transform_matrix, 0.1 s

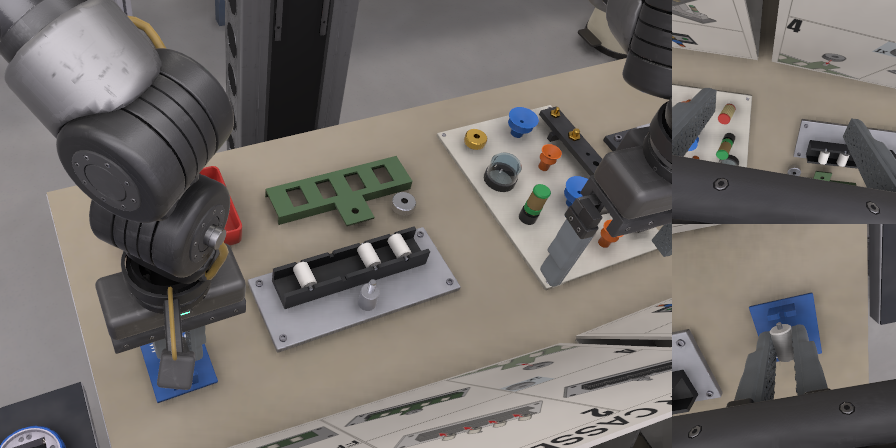R 551 -324 43, 0 0 -100, 9 -100 0, 16. L 632 44 178, 0 0 -100, 0 -100 0, 110. Camera 856 -351 635, -54 29 -79, 33 94 12
right matrix: 0.996 0.086 0.001 0.551 0.086 -0.996 -0.001 -0.324 0.001 0.001 -1.000 0.043; gripper: 0.016
left matrix: 1.000 0.000 -0.001 0.632 0.000 -1.000 0.001 0.044 -0.001 -0.001 -1.000 0.178; gripper: 0.110

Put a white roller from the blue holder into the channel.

right matrix: 0.996 0.087 0.000 0.542 0.087 -0.996 -0.001 -0.299 0.000 0.000 -1.000 0.072; gripper: 0.000
left matrix: 1.000 0.000 0.000 0.631 0.000 -1.000 0.001 0.044 0.000 -0.001 -1.000 0.178
